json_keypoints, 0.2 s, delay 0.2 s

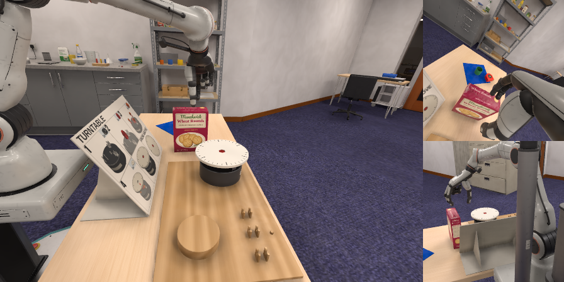R 595 257 1004, 1 -1 -100, 11 99 -1, 78, tips 21 17 177, 34 116 178, 9 116 178, -14 57 94, -30 56 85. Base. Camera 561 -543 1208, 13 89 -45, 99 -12 5
{"arm": {"points": [594.4, 257.6, 1123.6, 589.4, 207.8, 1004.0, 600.7, 305.5, 1003.3], "thumb": [21.1, 16.6, 176.8], "index": [33.7, 116.0, 178.0], "middle": [8.6, 116.4, 178.1], "ring": [-13.9, 56.8, 93.9], "little": [-30.4, 55.6, 84.6]}, "base": [0.0, 0.0, 0.000]}

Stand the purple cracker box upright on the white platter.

{"arm": {"points": [583.7, 300.3, 1120.7, 584.5, 250.8, 1000.7, 582.8, 349.6, 1000.6], "thumb": [21.2, 16.1, 176.8], "index": [33.7, 115.6, 178.0], "middle": [8.7, 116.5, 178.0], "ring": [-13.8, 57.0, 93.6], "little": [-29.9, 55.7, 83.9]}, "base": [0.1, -0.2, 0.000]}
